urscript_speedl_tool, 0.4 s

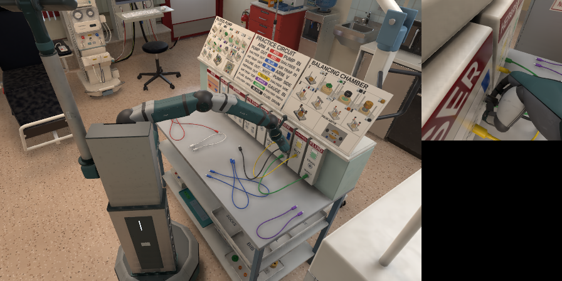R 392 994 1139, 17 77 62, 48 48 -73, 5, tips 17 33 106, 18 62 110, 6 45 62. Base. Camera 1978, 0 64 77, 100 0 0

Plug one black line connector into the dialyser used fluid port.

speedl(in_tool([-0.008, 0.005, -0.005, 0.00, 0.00, 0.00]), a=5)
rq_move(199)
set_thumb([-0.002, -0.021, 0.000])
set_index([-0.004, 0.035, -0.007])
set_middle([0.000, 0.000, 0.018])
set_base([0.000, 0.000, 0.002])
